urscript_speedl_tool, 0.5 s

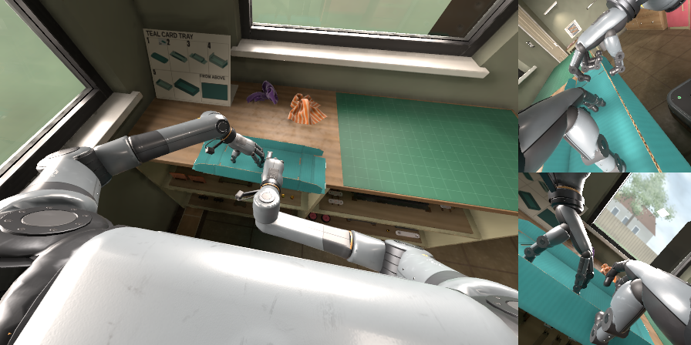R 46 573 347, 11 86 49, 20 -50 84, 30, tips 18 14 108, 27 77 109, 6 44 75, -13 40 67. L -50 607 404, 3 100 -1, -99 3 12, 96, tips 18 10 122, 29 -106 123, 6 -107 124, -18 -107 121. Base. Head 10 60. Camera 1423, 0 86 50, 100 0 0

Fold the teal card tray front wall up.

speedl(in_tool([0.005, -0.051, -0.036, 0.00, 0.00, 0.00]), a=5) # right
rq_move(176) # right
set_thumb([0.001, 0.003, -0.001]) # right
set_index([0.000, 0.000, 0.000]) # right
set_middle([0.000, 0.000, 0.000]) # right
set_ring([0.000, 0.000, 0.000]) # right
speedl(in_tool([0.000, 0.000, 0.000, 0.00, 0.00, 0.00]), a=5) # left
rq_move(28) # left
set_thumb([-0.002, 0.000, 0.002]) # left
set_index([0.000, 0.000, 0.000]) # left
set_middle([0.000, 0.000, 0.000]) # left
set_ring([0.000, 0.000, 0.000]) # left
set_base([0.000, 0.000, 0.000])
set_head([0.00, 0.00])
